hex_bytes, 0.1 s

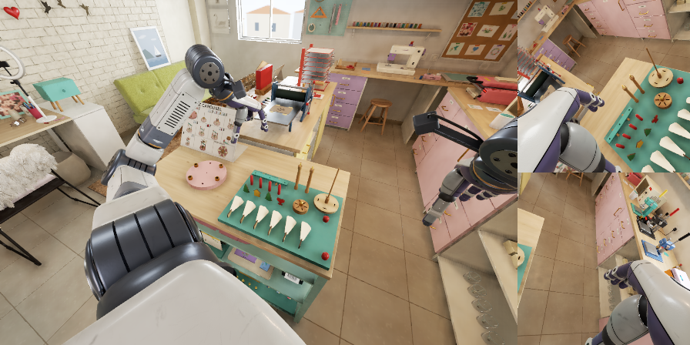R 360 296 236, 0 100 0, 77 0 63, 96, tips 15 -12 123, 21 106 124, 4 106 125, -13 107 122, -28 104 102. L -27 297 510, 0 100 0, -77 0 -63, 96, tips 15 12 123, 23 -106 124, 6 -106 125, -10 -40 67, -22 -39 62. Head 51 42. Camera 719, 0 67 74, 100 0 0

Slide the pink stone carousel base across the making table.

8008008008008008000008008008008008008008008008008008008008008008007B67EC81380B8097C2000800800800800800800800800800800800800800800800800800
